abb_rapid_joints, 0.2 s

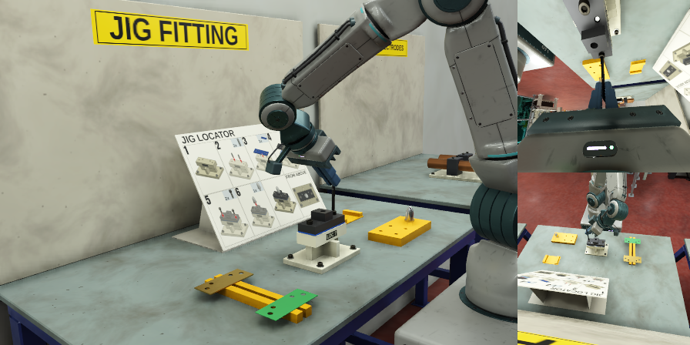R joints -64 15 -45 115 -28 76 128, 418 25 169, -8 -67 -73, 99 -12 0, 5. Torso joints 395. Camera -159 858 376, 68 -71 -18, -73 -69 -4
MoveAbsJ [-64.4,15.2,-45.4,115.3,-28.2,76.0,127.8], vmax, fine, tool0;
g_MoveTo 5.4;
Set_torso [395.4];

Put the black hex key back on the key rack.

MoveAbsJ [-64.6,14.3,-45.5,114.4,-28.6,77.5,127.2], vmax, fine, tool0;
g_MoveTo 0.0;
